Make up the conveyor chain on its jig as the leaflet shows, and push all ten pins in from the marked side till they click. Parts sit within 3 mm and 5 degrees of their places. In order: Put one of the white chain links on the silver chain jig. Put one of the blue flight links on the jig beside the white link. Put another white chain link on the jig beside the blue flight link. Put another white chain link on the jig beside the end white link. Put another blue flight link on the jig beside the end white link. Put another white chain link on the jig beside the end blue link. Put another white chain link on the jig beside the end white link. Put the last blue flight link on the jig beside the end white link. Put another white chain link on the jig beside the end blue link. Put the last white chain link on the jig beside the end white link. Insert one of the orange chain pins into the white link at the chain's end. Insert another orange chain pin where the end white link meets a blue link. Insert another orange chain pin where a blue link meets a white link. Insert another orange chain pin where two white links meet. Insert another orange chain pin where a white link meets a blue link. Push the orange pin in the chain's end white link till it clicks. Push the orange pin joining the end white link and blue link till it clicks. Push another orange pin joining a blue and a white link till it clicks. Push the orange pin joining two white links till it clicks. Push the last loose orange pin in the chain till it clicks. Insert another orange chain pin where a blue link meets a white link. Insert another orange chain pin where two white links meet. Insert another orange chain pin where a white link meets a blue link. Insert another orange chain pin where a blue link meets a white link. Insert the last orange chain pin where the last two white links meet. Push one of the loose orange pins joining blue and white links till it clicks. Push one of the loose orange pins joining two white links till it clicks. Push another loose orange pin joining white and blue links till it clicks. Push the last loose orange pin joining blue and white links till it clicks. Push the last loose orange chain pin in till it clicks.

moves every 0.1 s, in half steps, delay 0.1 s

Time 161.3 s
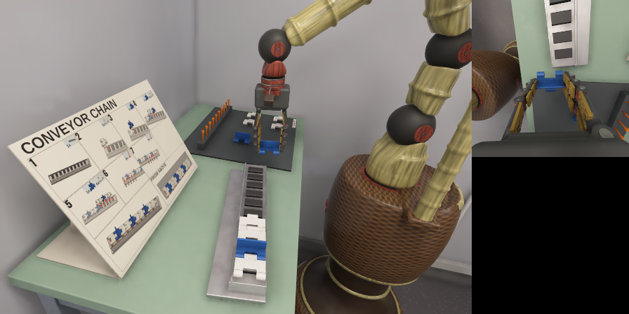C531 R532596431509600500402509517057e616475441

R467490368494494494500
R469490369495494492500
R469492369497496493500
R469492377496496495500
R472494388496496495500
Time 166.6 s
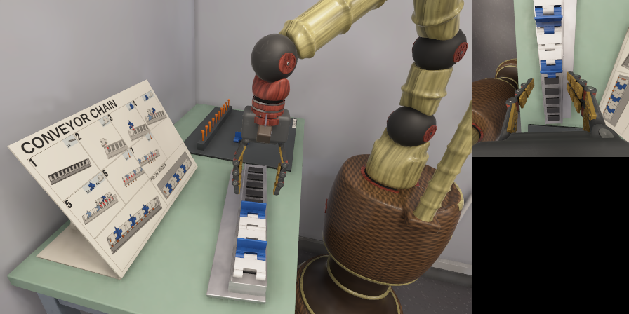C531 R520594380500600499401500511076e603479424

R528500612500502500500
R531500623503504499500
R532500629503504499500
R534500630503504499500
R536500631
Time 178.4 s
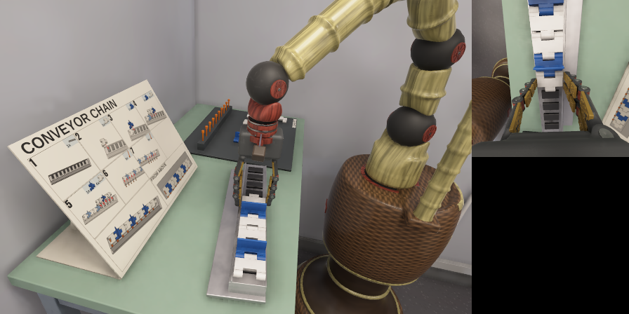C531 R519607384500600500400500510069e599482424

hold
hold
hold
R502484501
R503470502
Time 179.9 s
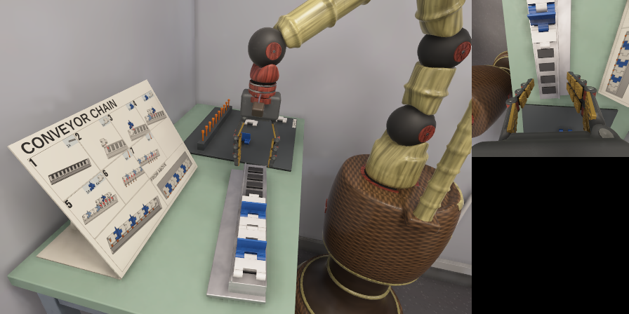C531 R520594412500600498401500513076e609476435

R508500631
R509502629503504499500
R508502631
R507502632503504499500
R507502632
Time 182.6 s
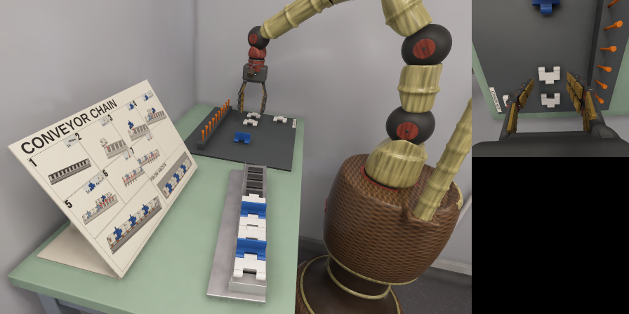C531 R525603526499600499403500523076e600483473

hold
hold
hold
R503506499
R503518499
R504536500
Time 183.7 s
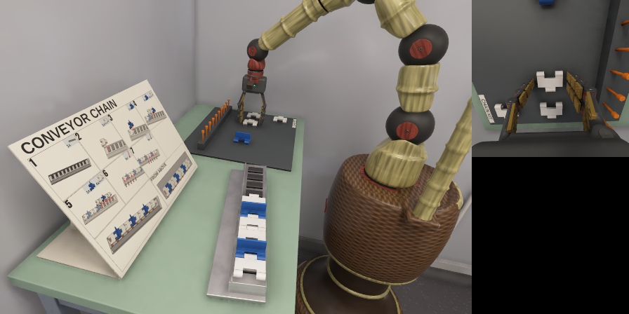C531 R525614526500600499403500523076e597487475

hold
hold
hold
hold
hold
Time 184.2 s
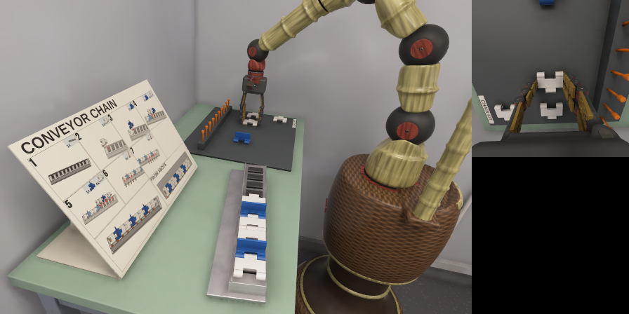C531 R525614526500600499403500523058e597487475

R503484499
R503466499
R502440497
R501426491
R500432477499500497500
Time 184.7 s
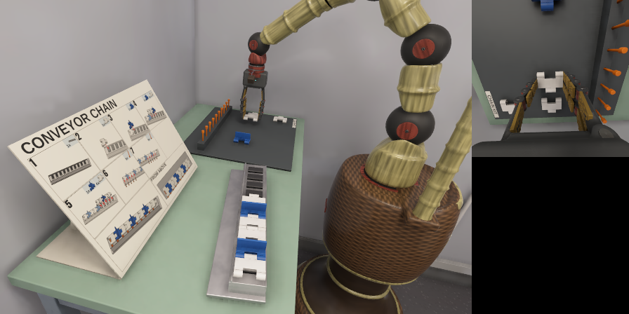C531 R525606525499600499403499523057e599485474

R500450458
R499474432498498496500
R498486410498496496500
R497492389499496495500
R495492371499496495500
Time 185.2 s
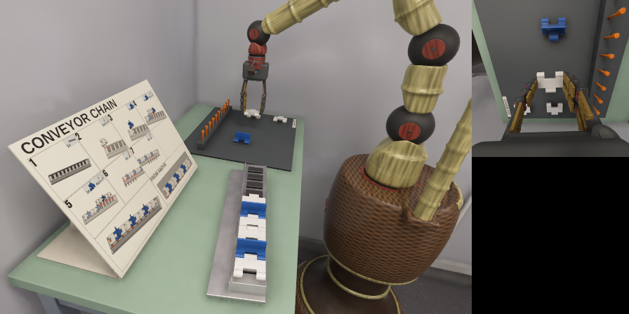C531 R525598510502600499402502522057e604480466

R495492364499496495500
R496492362496496495500
R495492364496496495500
R492492365496496495500
R492492365496496495500
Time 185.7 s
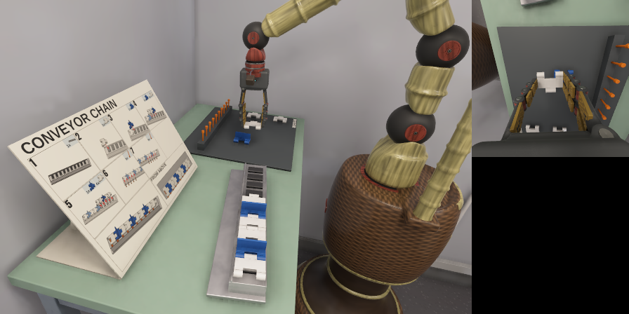C531 R523596475507600499402507518057e607477453

R494492366496496495500
R494490366496496495500
R494490366496498495500
R495490364496498495500
R495492364495496492500
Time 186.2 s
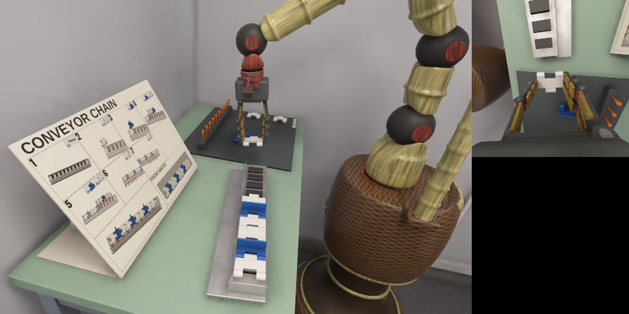C531 R521595436512599499402512515057e605477442

R495494364495496492500
R496494367496496495500
R496496374496496495500
R498496387
R496506409498498496500
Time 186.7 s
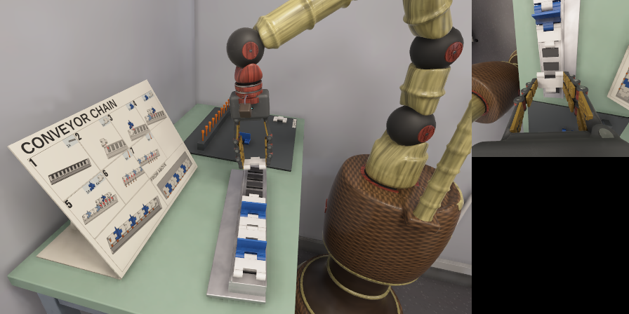C531 R519594406517598498402517511057e599479433

R497516431497498498500
R499526460
R501528479
R501524494
R501514498
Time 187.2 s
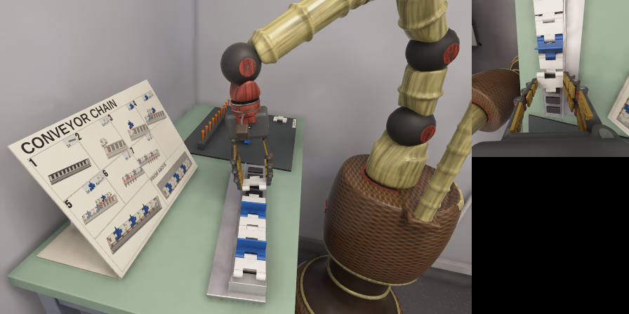C531 R518600392519598497402519510057e593483426

R502504501
hold
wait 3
R503496502
R502496504
hold
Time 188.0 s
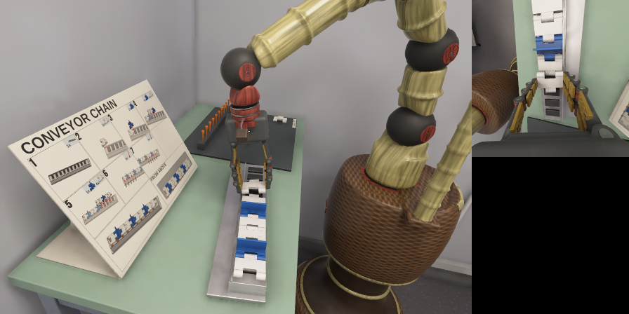C531 R518601392519598497402519510057e593484426

hold
hold
R503498502
R503502502501500498500
R503504502
R503504502
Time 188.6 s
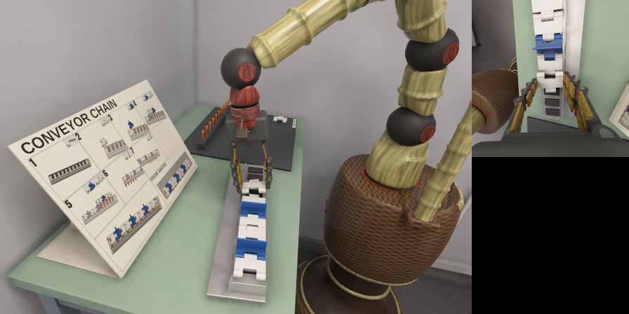C531 R519602393519598497402519510057e592484426

R506500501
R509498501
R507498500500500504500
R506500501501500510500
R506500501501500514500
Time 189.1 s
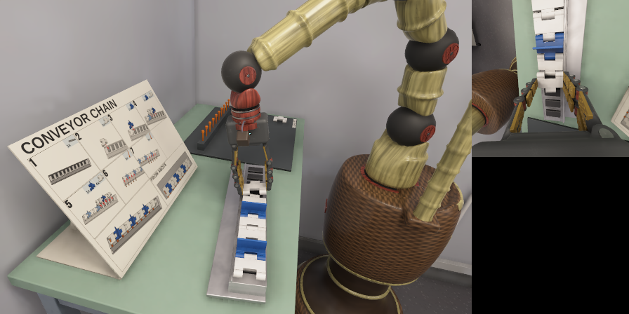C531 R519603393518598498402518510057e593484426

R506500501501500517500
R504502500501500517500
R504502500501500514500
R504504500500500512500
R504504500501500510500
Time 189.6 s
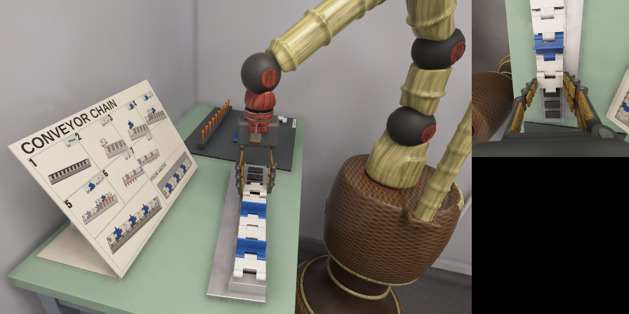C531 R520604393505600499401505510057e600481427

R502502501
R501500503
R499500502
R499500502
R499500502
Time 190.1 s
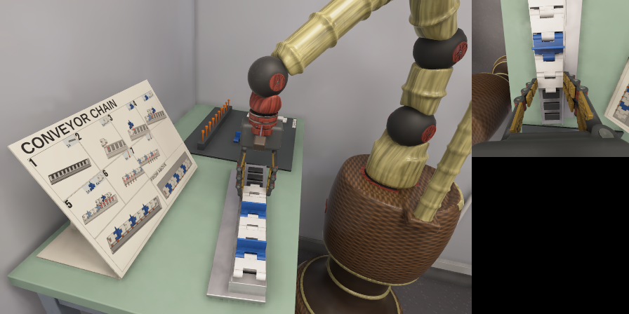C531 R520606393501600499401501510057e602481427

R502500501
R502500501499500502519
hold
R503498502500500500500
hold
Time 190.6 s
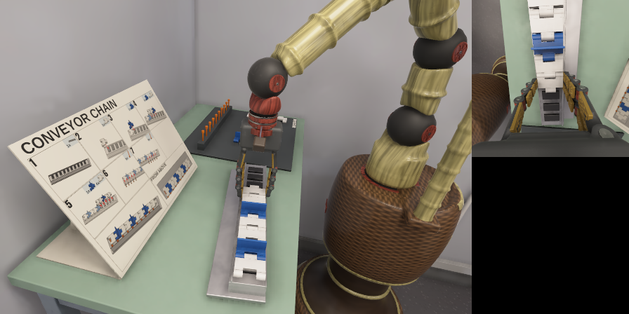C531 R520606393500600499400500510058e601481427

hold
hold
hold
R502496501
hold
hold
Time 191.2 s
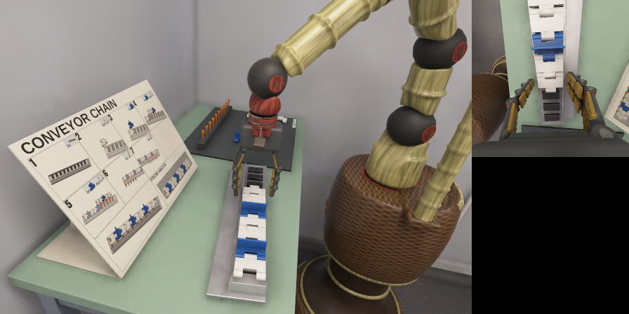C531 R520606393500600499401501510076e601481427

hold
R503484502
R503470502
R502448504
R502436508
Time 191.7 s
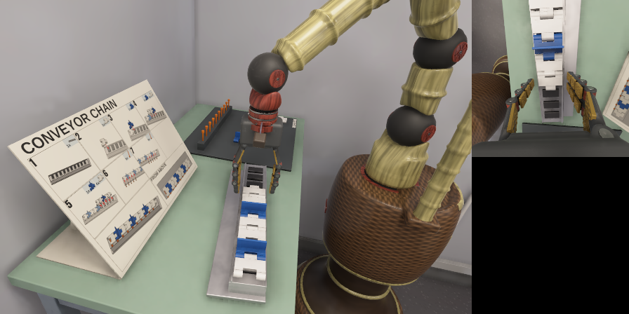C531 R520603393500600499401501510076e602480428

R500444523
R499464544500502500500
R497486568500504500500
R497496587
R498504608501504498500
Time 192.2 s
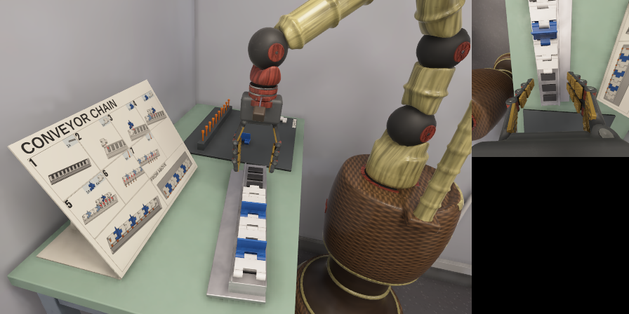C531 R519594403500600498401500512076e608477433

R497502622502506501500
R496502631502506501500
R494502634502506501500
R492504635
R492504635503504499500
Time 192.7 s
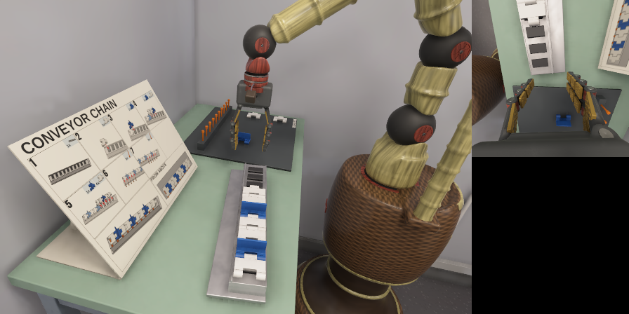C531 R517595435500600498401501516076e609476441

R493504633504506500500
R494502631503506502500
R494502627502506501500
R495502618
R494506599504504500500
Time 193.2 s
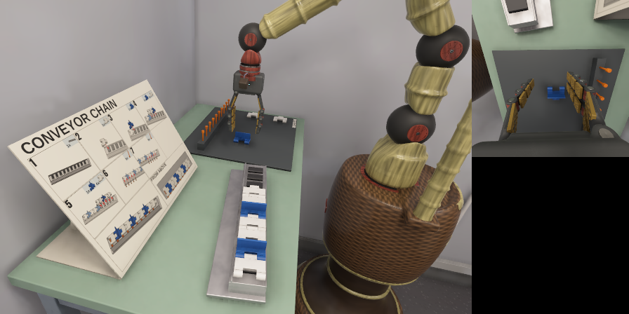C531 R515597469500600497402501521076e606477450

R496510577504504500500
R498518550
R498524531
R501520514
R501512505
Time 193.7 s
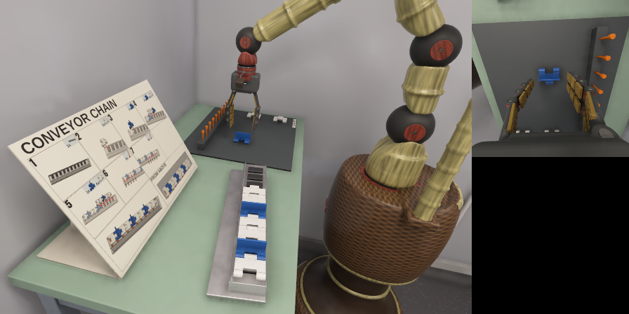C531 R514602484501600499403501523076e601480456

R503504499
R503500499
hold
hold
R503508502
R503520502
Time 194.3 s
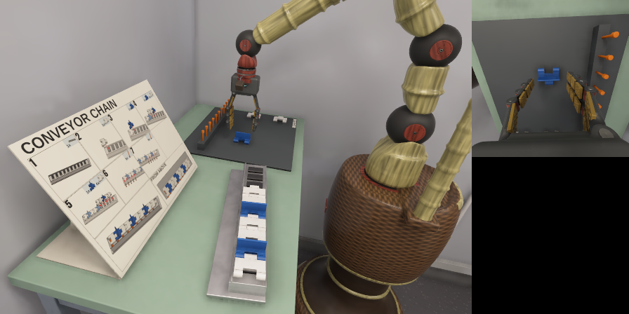C531 R514604484500600499403500523076e600481457

R508536502
R508546502499502502468
R508540502
R506526501
R504510500
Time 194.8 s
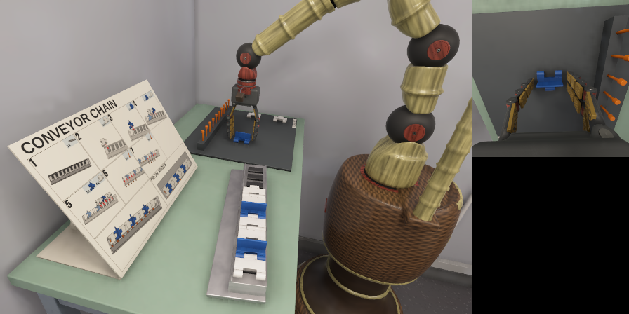C531 R515613484500600499403500524076e597483458

R504502500
hold
hold
hold
hold
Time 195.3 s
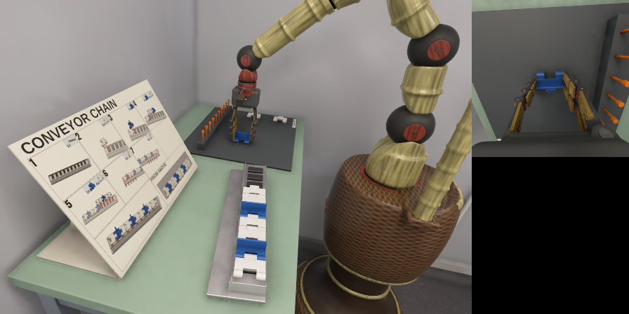C531 R515614484500600499403500524058e596483458

hold
R502486501
R502470501
R502446501
R502432497
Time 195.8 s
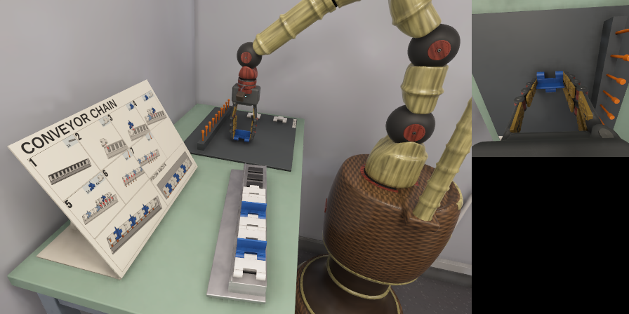C531 R515611484500600499403500524057e597483458

R503434483501498498500
R503448467499498497500
R503468444499498495500
R505482426499496495500
R507490402498494492500
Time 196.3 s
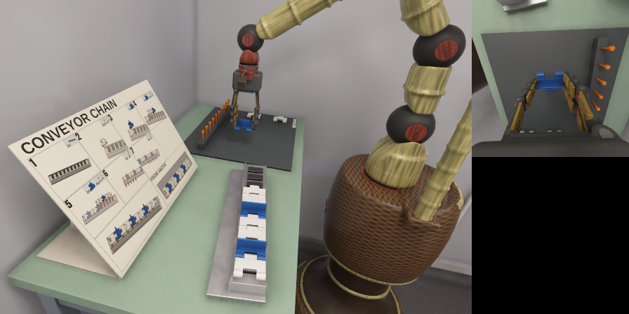C531 R515598475502600499403502522057e603479454

R510490387497494493500
R508490377498494492500
R508488374496494491500
R506488373496494491500
R506488373495494492500
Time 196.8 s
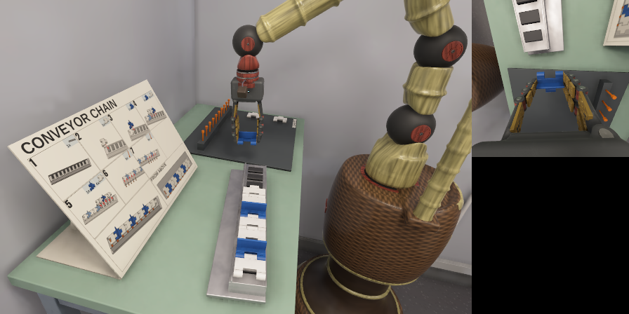C531 R517596445509600499402509517057e603478445

R509490372495494492500
R510490375495494492500
R510492387495496492500
R508496400495496492500
R507506422497496493500
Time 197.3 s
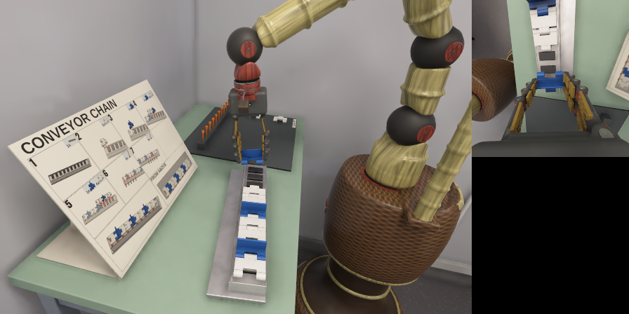C531 R518595414516599499402516512057e600479436

R504516442
R504524465497500498500
R503526483
R503520495
R503510499
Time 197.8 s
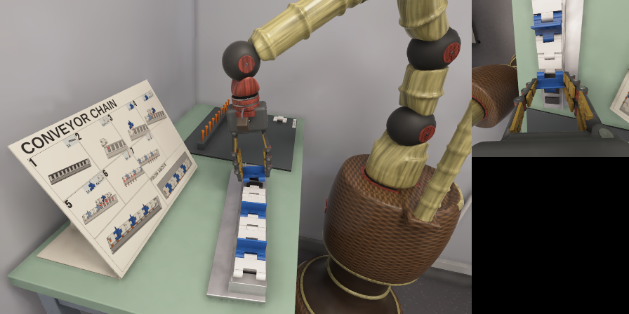C531 R519600402519598497402519510057e595482430

R502502501
hold
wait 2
R503498502
R503502502
R504504500
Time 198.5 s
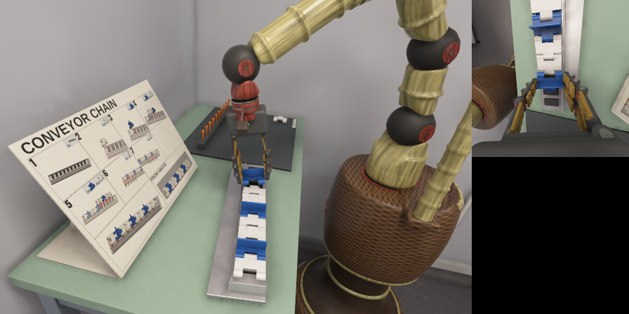C531 R519602402519598497402519510057e594483430

R506504501
hold
R509498501
R509498501501500503500
R507500500501500510500
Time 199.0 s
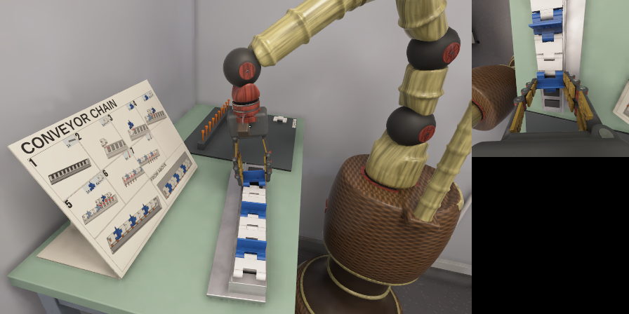C531 R520603402519598497402519510057e594483430

R506500501502500515500
R506500501501500517500
R504500500501500517500
R503502502501500514500
R504504500502500513500
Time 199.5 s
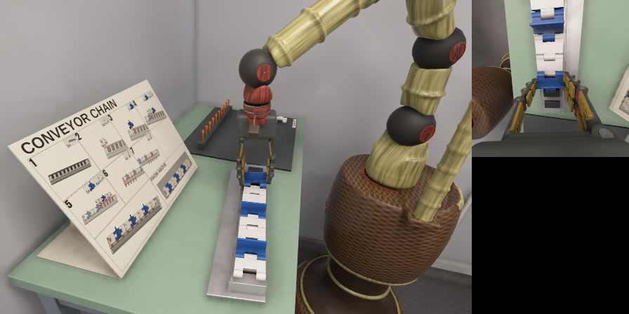C531 R521604402507600499401507510057e601480431

R503502502501500510500
R503502502
R502500501
R499500502
R497500501
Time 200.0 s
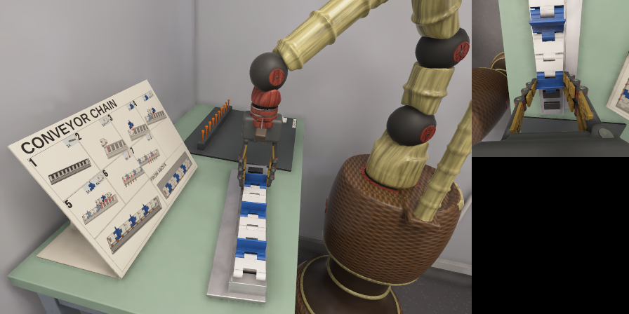C531 R521606402500600499401500510057e604479431

hold
R502500501
R502500501499500502519
hold
hold
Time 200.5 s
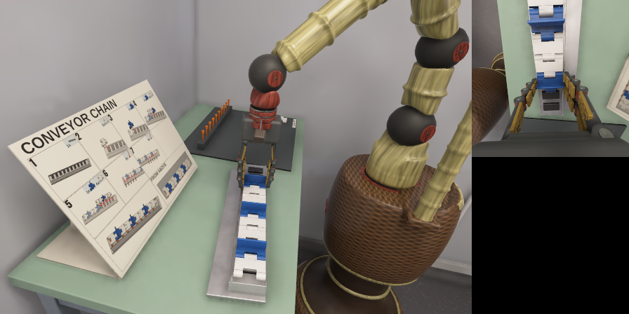C531 R521606402500600499401500510057e604480431

hold
hold
hold
hold
hold
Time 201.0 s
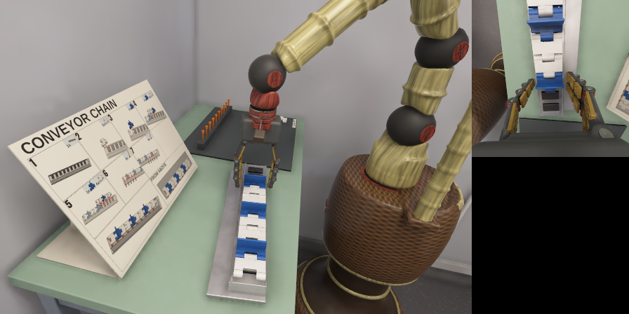C531 R520606402500600499401500510076e604480431

hold
hold
R502484501
R502470501
R502448504
R504436509
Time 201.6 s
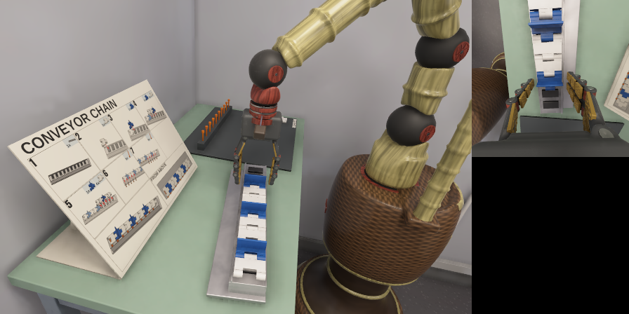C531 R520603402500600499401500510076e605479432

R507444523
R513464540501502498500
R520484563
R525494583500502500500
R532498603500502500500
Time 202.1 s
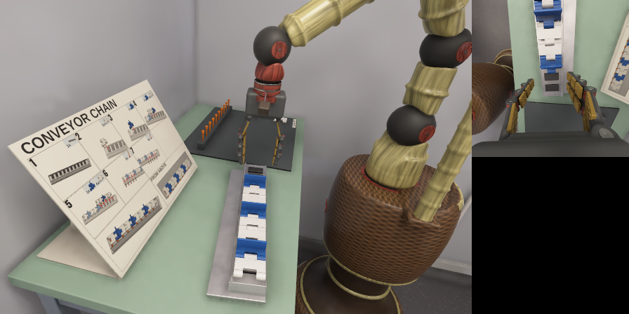C531 R523593412500600499401500511076e612476436

R533498616502504501500
R536500622
R538502623503504499500
R536502627503504499500
R535502628503504499500
